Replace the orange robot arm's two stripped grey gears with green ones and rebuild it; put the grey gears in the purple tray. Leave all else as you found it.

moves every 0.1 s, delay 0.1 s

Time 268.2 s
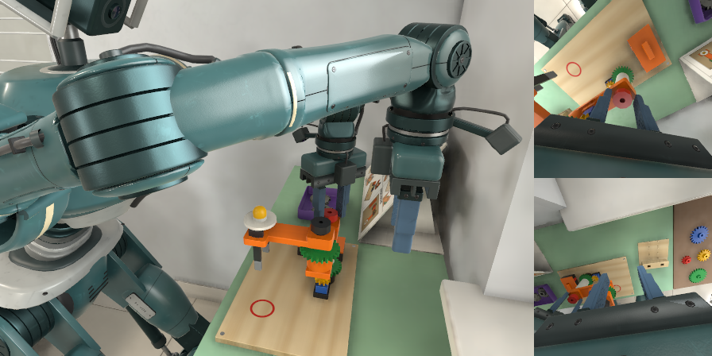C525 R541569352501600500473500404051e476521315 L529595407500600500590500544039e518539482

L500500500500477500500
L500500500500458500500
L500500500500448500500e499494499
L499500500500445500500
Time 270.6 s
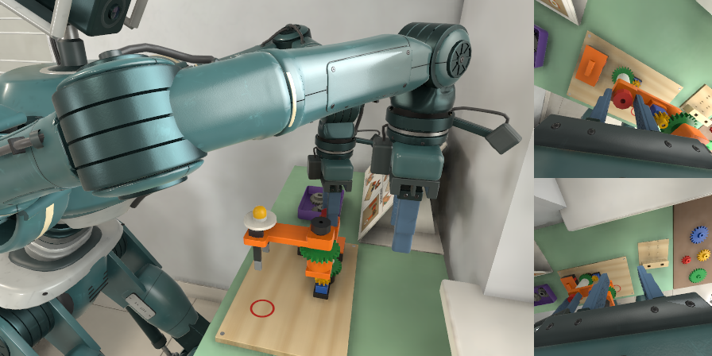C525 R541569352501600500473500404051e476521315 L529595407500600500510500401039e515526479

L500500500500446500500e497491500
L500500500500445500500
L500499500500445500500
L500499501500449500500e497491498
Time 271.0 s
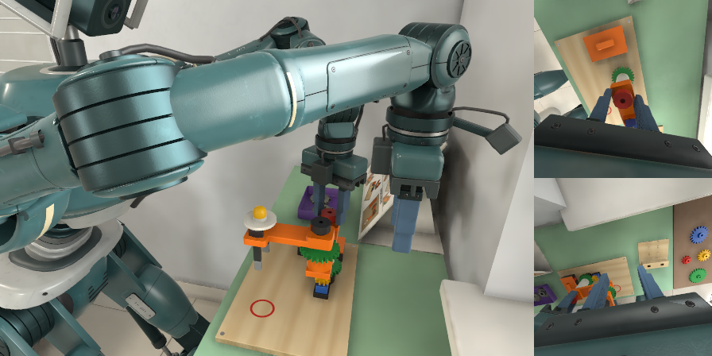C525 R541569352501600500473500404051e476521315 L529595407500600501579500438039e514522478

L500500501500468500500
hold
hold
L500500500500500500483
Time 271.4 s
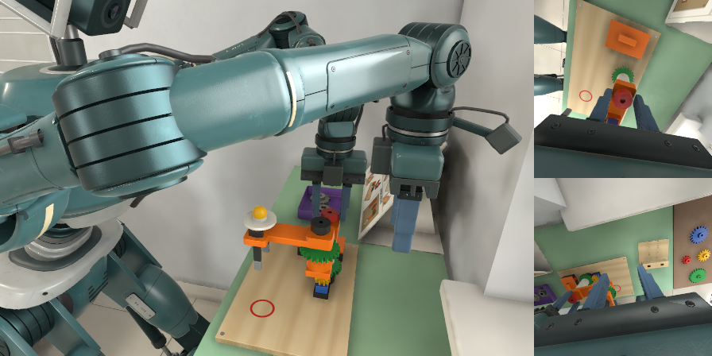C525 R541569352501600500473500404051e476521315 L529595407500600500598501483039e513520478

hold
hold
hold
hold
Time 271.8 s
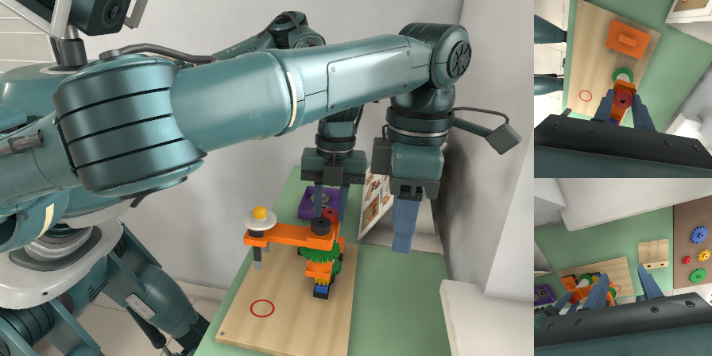C525 R541569352501600500473500404051e476521315 L529595407500600500599501483031e513520478

hold
L500500500500523500500
L500501500500545500500
L500501500499554500500e502508503
L500501500499554500500
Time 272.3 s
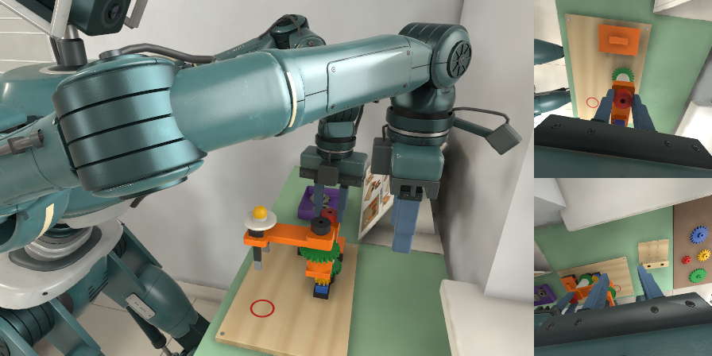C525 R541569352501600500473500404051e476521314 L529595407500600501592501461030e514522478

L500501500500555500500
L500501500500554500500e503509502
L500501500500555500500
L500501500500555500500e502507502
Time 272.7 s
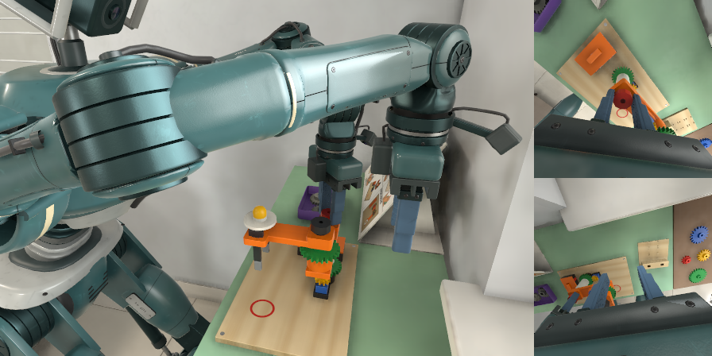C525 R541569352501600500473500404051e476521315 L529595407500600500527500404030e515525479

L500501500499554500500
L500501500499554500500
L500501500500555500500e501505502
L501501500500555500500
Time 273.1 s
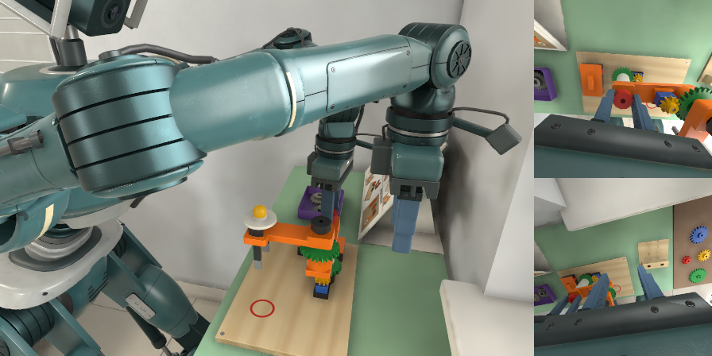C525 R541569352501600500473500404051e476521315 L529595407500600500449500414030e516529480

L501501501500555500500
L501501501500554500500e501506503
L501501501500555500500
L501501501500554500500
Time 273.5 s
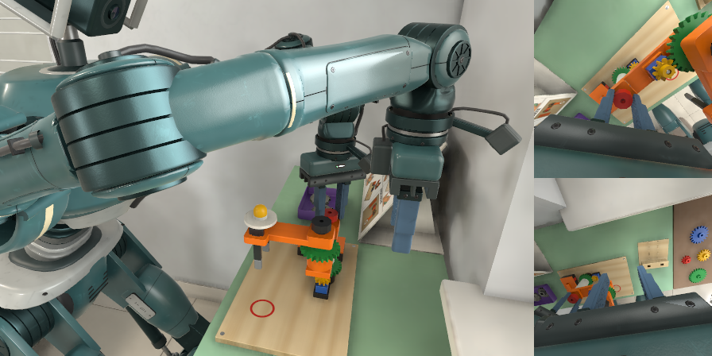C525 R541569352501600500473500404051e476521315 L529595407500600500402500478030e516531480

L501501501500554500500e501506502
L502501501500554500500
L502500501500555500500e501505500
L502500501500555500500
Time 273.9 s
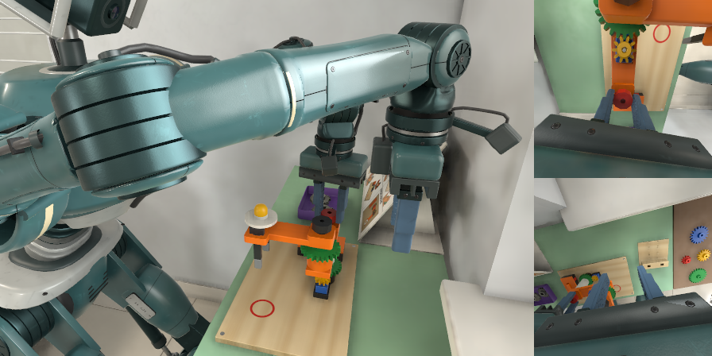C525 R541569352501600500473500404051e476521315 L528595407500600500416500555030e517534481

L502500501500555500500e500503502
L502500501500554500500
L502501501500554500500
L502501500500555500500e501504500
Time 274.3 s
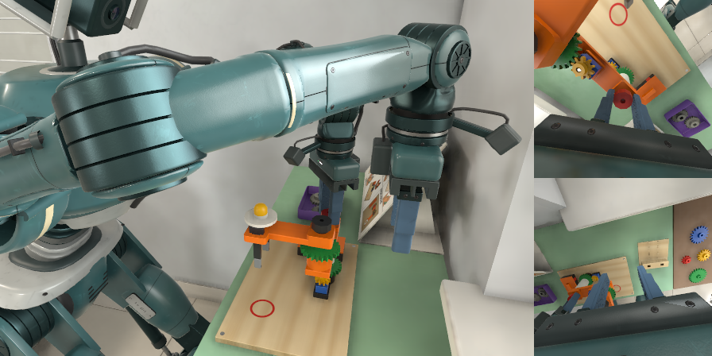C525 R541569352501600500473500404051e476521315 L528595407499600500482500598030e517536481

L502501500500554500500
L502501500499554500500
L502500500499555500500e500504502
L502500500499551499500
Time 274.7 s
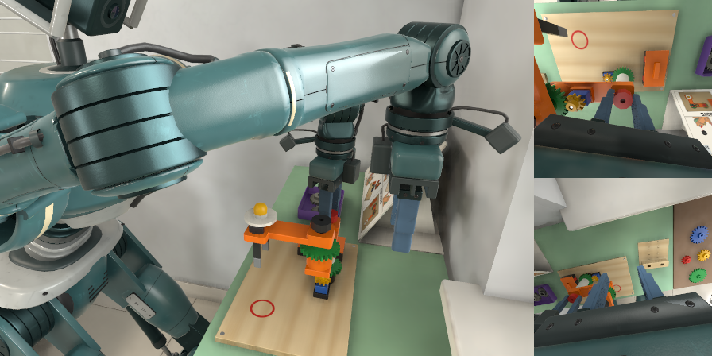C525 R541569352501600500473500404051e476521315 L528595407499600500559500581030e518538481

L502500500499532499500
L502500500500512500515
L501500500500502500508
hold
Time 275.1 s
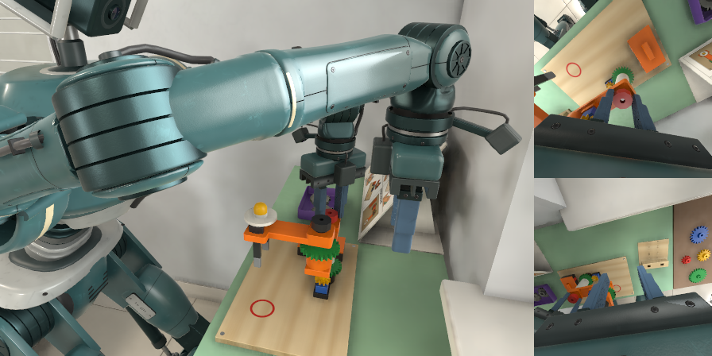C525 R541569352501600500473500404051e476521315 L529595408499600501590500544037e518539481

hold
hold
hold
hold
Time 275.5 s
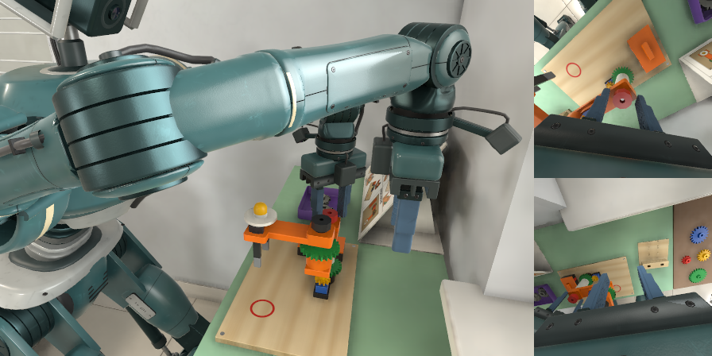C525 R541569352501600500473500404051e476521315 L529595407499600500590500544045e518539482

hold
L501500500500496500500
L501500500500477500500
L500500499500457500500e499494501
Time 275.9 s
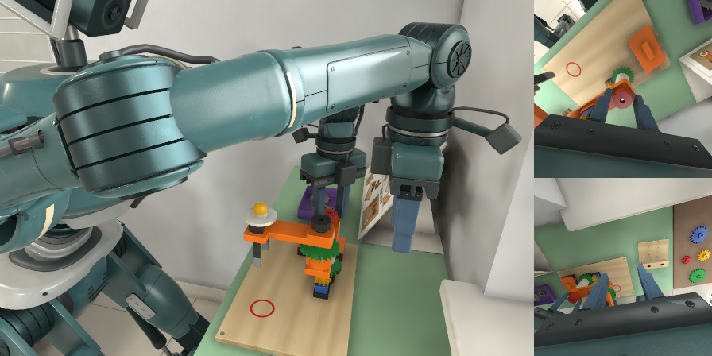C525 R541569352501600500473500404051e476521315 L529595407499600500589500546038e518539482

L500500500500448500500
L500499500500446500500
L500500500500445500500e499495501
L500500500500446500500
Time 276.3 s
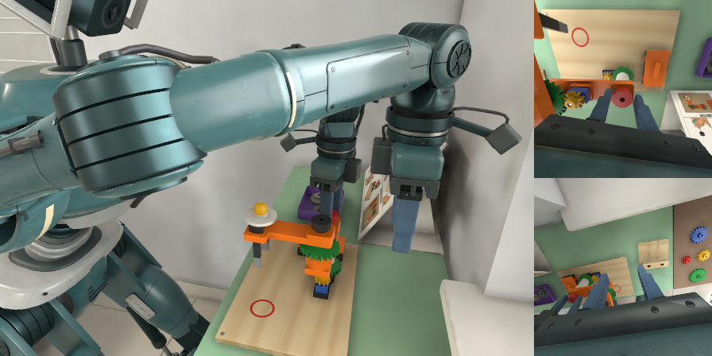C525 R541569352501600500473500404051e476521315 L529595407500600500538501592038e517537482

L500500500500446500500
L500500500500445500500e499494499
L500500500500445500500
L500500500500446501500
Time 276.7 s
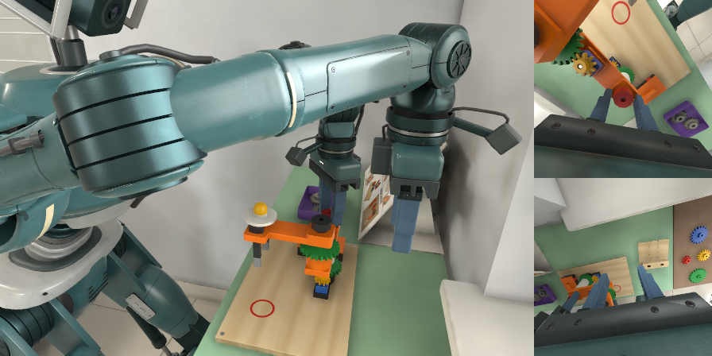C525 R541569352501600500473500404051e476521315 L529595407500600499469501595038e517535481

L500501500500446501500e499494499
L500501500500445500500
L499500500501446500500
L500500500500445500500
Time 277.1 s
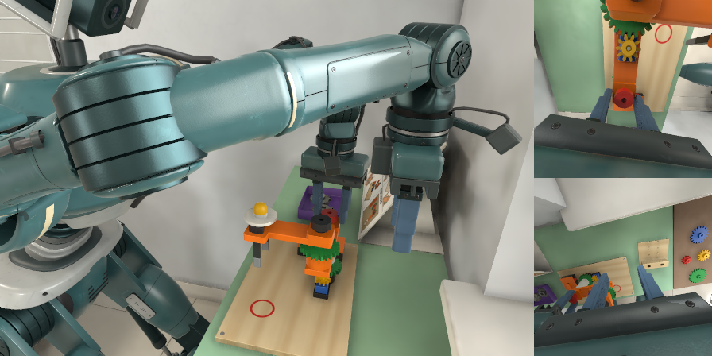C525 R541569352501600500473500404051e476521315 L529595407500600499406500534038e517533481

L500500501500446500500e498492500
L500500501500446500500
L500500500500446501500
L500500499500445501500e499494498
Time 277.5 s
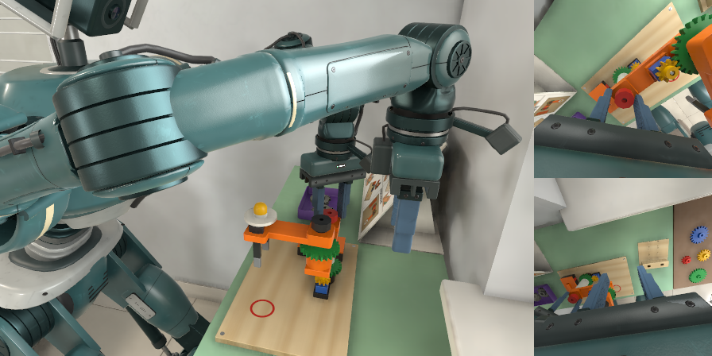C525 R541569352501600500473500404051e476521315 L529595407500600500410500456038e516530481

L500500500500446500500
L500499500500446500500
L500500499500446500500e498492498
L500500499500445500500
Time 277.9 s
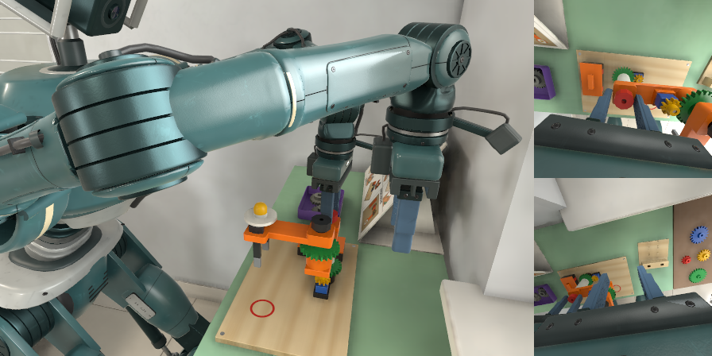C525 R541569352501600500473500404051e476521315 L529596407500600500460500408038e516528480

L500500500500446500500
L500500501500446500500e497490498
L500500501500446500500
L499500500500445500500
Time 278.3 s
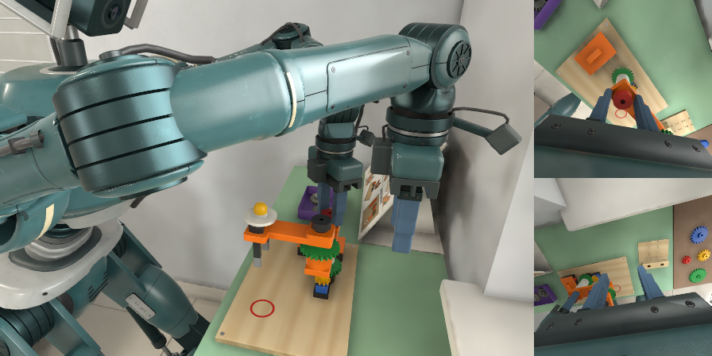C525 R541569352501600500473500404051e476521315 L529596407500600500548500412038e515524479

L499501500500445501500e498493497
L500500500500449501500
L501500500500468500500
L500500500
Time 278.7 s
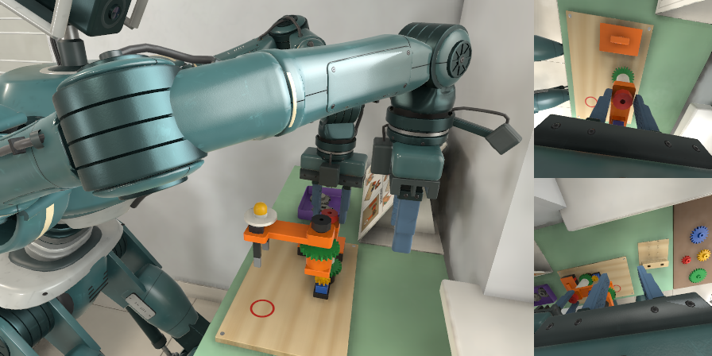C525 R541569352501600500473500404051e476521315 L529596407499600500593501464038e514521478

hold
L500500500500500500483
L500500500
hold
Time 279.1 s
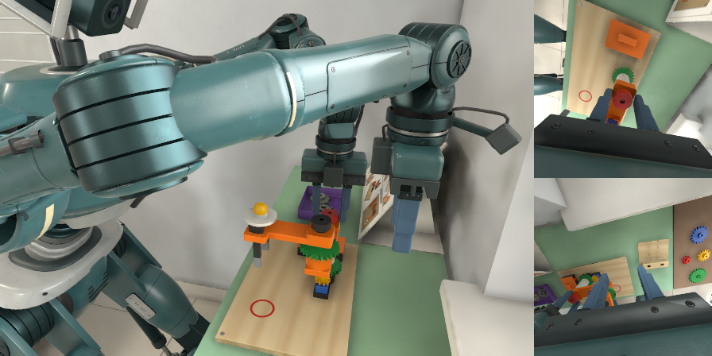C525 R541569352501600500473500404051e476521315 L529596407499600500599501483038e513521478

hold
hold
hold
L500500500500523499500e500501500
L500499499500545499500
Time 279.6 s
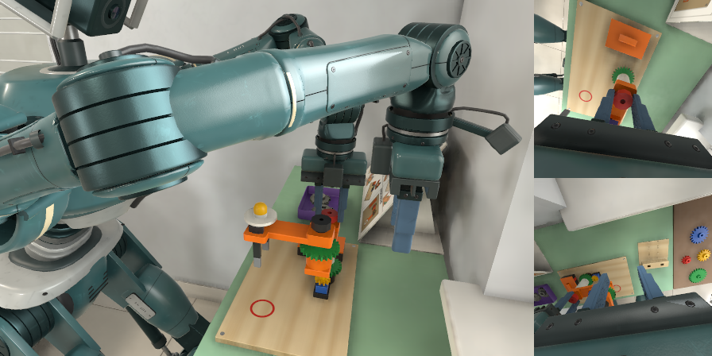C525 R541569352501600500473500404051e476521315 L529596407499600500599501483030e513521478

L501499499500554499500
L501499499499554500500e503508503
L500499500499555500500
L500499500499555500500
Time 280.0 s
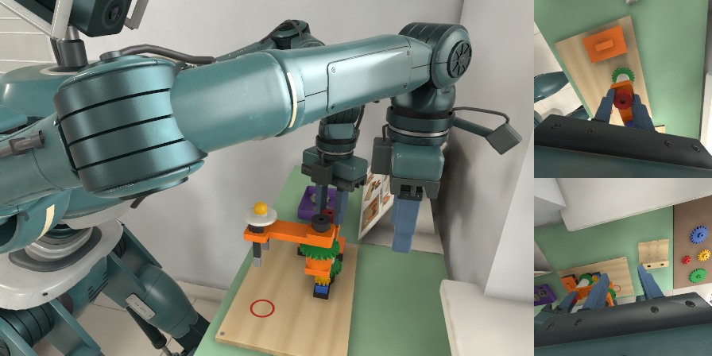C525 R541569352501600500473500404051e476521315 L529596407499600501570501429030e515524479

L500499500499555500500e501507503
L500499500499555500500
L499499500499555500500
L499499501499554500500e501505503
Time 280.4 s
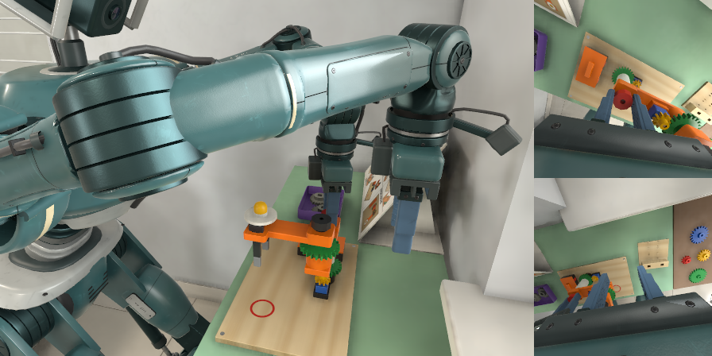C525 R541569352501600500473500404051e476521315 L529596407500600501486501401030e515527480

L499499501499554500500
L499499501499554500500
L500499501499554500500e501506503
L500499501500554500500
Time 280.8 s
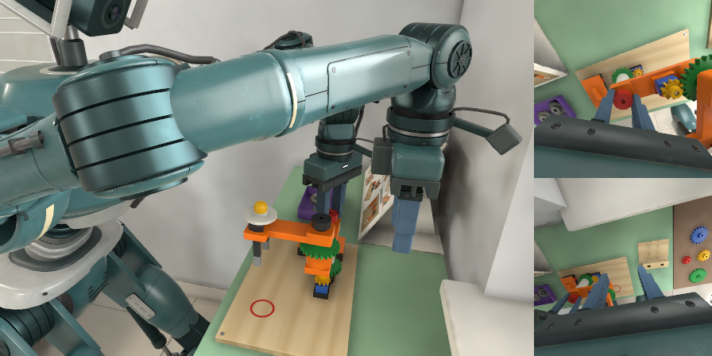C525 R541569352501600500473500404051e476521315 L529596407500600500419500441030e516530480

L500499501500555500500
L500499501500555500500e500504503
L500499501500554500500
L500499501500555500500
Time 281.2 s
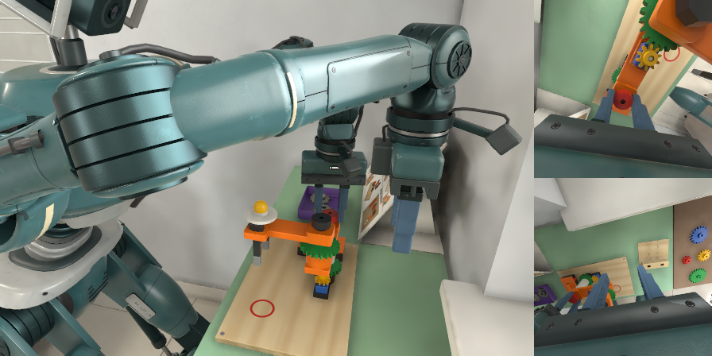C525 R541569352501600500473500404051e476521315 L528596407500600500402500518030e517533481

L501499501500554500500e501505501
L501499500500555500500
L501499500500555500500
L501500500500555500500e500502501
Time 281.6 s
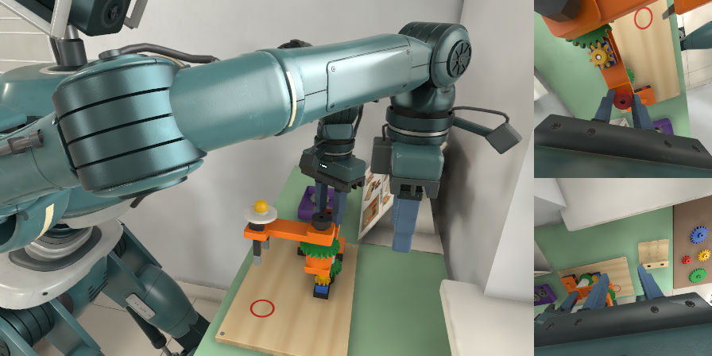C525 R541569352501600500473500404051e476521315 L528596407500600500445500583030e517535481

L501500500500555500500
L502500500500552500500
L502500500500540500500
L500500500500494500500
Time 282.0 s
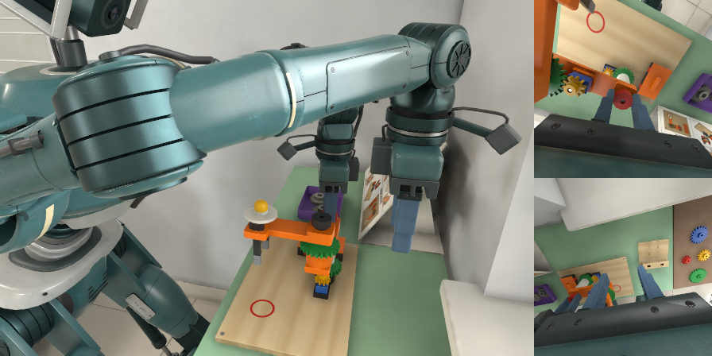C525 R541569352501600500473500404051e476521315 L528596407499600500520500598030e517537481

hold
hold
hold
hold
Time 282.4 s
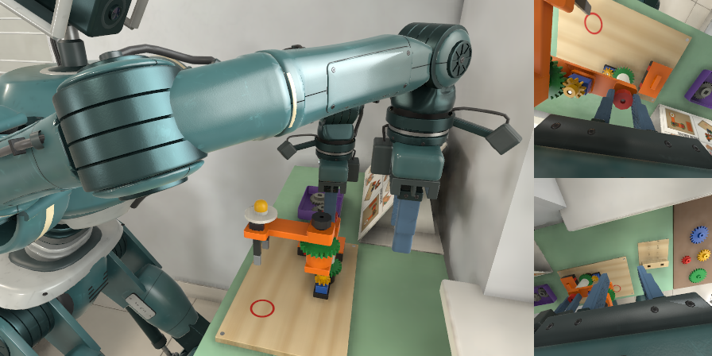C525 R541569352501600500473500404051e476521315 L528596407499600500516500599030e518538481

L500500500500499500514
L500500500500499500510
hold
hold
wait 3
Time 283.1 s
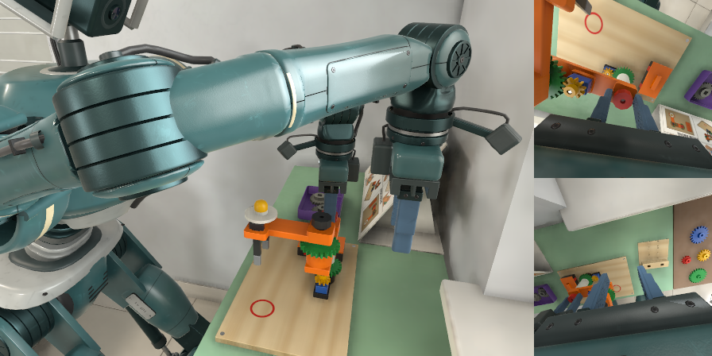C525 R541569352501600500473500404051e476521315 L528596407499600500515500599037e517538481

hold
L500499500
L500490500
L500478501500500500530e497486501
L499469510
